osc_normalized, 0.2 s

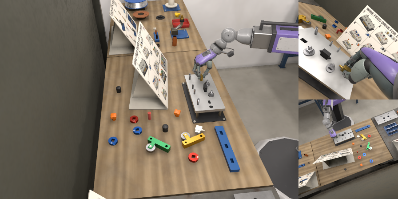R 640 -236 90, 5 6 -100, 100 -5 5, 9, tips 15 35 122, 23 60 122, 6 58 123, -8 29 65, -17 31 57. Base. Camera 1060 698 834, -12 -74 -67, -98 20 -5

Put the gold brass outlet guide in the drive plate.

[0.005, -0.001, -0.013, 0.000, 0.000, 0.000, 1.00, 0.000, 0.000, 0.000, 0.000, 0.000, 0.000, 0.000, 0.000, 0.000, 0.000, 0.000, 0.000, 0.000, 0.000, 0.000, 0.000, 0.000, 0.000]
